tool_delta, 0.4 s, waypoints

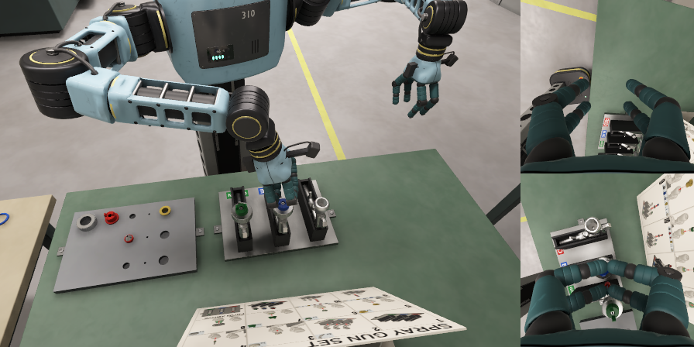R 63 510 376, 36 93 -2, -7 0 -100, 0, tips 19 -6 109, 19 7 108, -19 8 109, -19 -8 109. L 408 500 665, 2 100 -9, 31 -9 -95, 49, tips 19 33 131, 19 -33 131, -19 -33 131, -19 33 131. Base. Camera 715, 1 77 64, 100 -1 0

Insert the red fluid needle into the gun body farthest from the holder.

R587471549500501500500t500500499i500500499m500498499r500502499 L500500500500500500501t500501500i500499500m500499500r500500500 B500500500
